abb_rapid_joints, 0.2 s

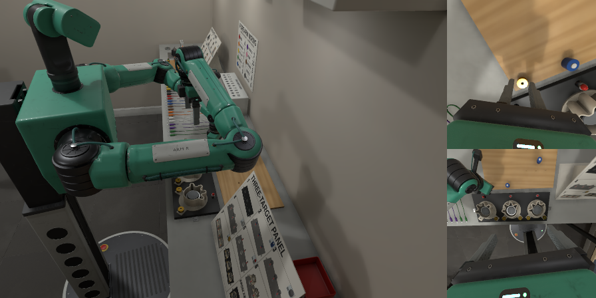R joints 90 12 -68 111 -82 111 -79, 423 31 368, 0 0 -100, 0 -100 0, 110. L joints 75 39 -99 96 76 -73 15, 579 194 26, 0 0 -100, -70 -71 0, 32. Torso joints 690. Base. Camera 215 -825 900, 29 73 -62, 94 -34 3
T_ROB_R: MoveAbsJ [90.1,11.6,-67.6,111.3,-81.6,110.8,-78.8], vmax, fine, tool0;
T_ROB_R: g_MoveTo 110.0;
T_ROB_L: MoveAbsJ [75.1,39.3,-99.2,96.0,75.8,-72.8,15.5], vmax, fine, tool0;
T_ROB_L: g_MoveTo 32.1;
Set_torso [689.7];
Set_base [0.0,0.0,0.0];

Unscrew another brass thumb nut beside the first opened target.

T_ROB_L: MoveAbsJ [77.8,40.4,-98.7,98.6,77.9,-75.0,3.5], vmax, fine, tool0;
